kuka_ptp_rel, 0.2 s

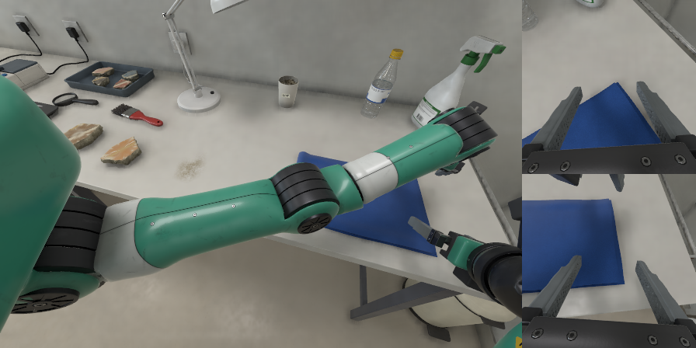R joints -26 79 33 -159 71 -28, 579 181 187, 42 59 -69, 82 -58 0, 80. L joints 6 80 35 160 78 28, 659 352 187, 54 40 -74, 59 -81 0, 80. Torso joints 66. Base. Head 80 50. Camera 213 76 559, 11 63 -77, 98 -17 0

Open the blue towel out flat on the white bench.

R: PTP_REL {A1 -0.05, A2 -0.25, A3 -0.44, A4 -0.03, A5 -0.33, A6 -0.10}
L: PTP_REL {A1 0.05, A2 -0.76, A3 0.46, A4 0.16, A5 -0.36, A6 -0.16}
